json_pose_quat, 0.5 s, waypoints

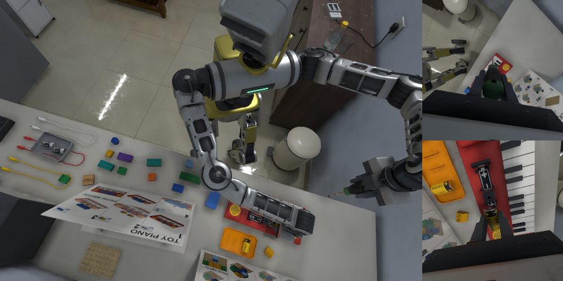R 532 7 83, 0 0 -100, -82 58 0, 24. L 488 177 353, 0 0 -100, 98 -18 0, 33. Base. Camera 478 -294 937, -37 16 -92, 27 96 6
{"right": {"position": [0.532, 0.007, 0.083], "rotation": [0.000, 0.460, -0.888, 0.001], "gripper": 0.024}, "left": {"position": [0.488, 0.177, 0.353], "rotation": [0.003, -0.768, -0.641, 0.000], "gripper": 0.033}, "base": [0.000, 0.000, 0.000]}

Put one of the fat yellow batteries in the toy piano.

{"right": {"position": [0.532, 0.007, 0.076], "rotation": [0.000, 0.462, -0.887, 0.001], "gripper": 0.000}, "left": {"gripper": 0.023}}
